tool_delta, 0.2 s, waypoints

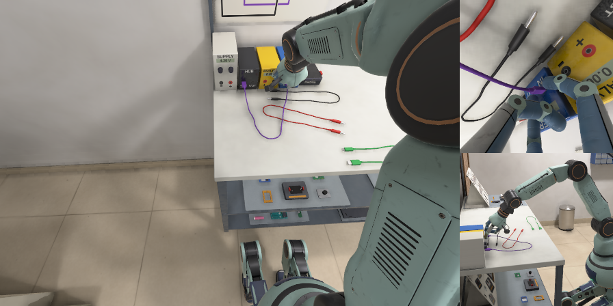R 210 413 574, 17 82 54, -12 -53 84, 28, tips 0 28 102, 18 8 144, -17 4 142. Base. Camera 451, 0 84 55, 100 0 0

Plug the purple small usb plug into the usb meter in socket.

R500500500500500500502t500499498i500502502m498505503 B500500500
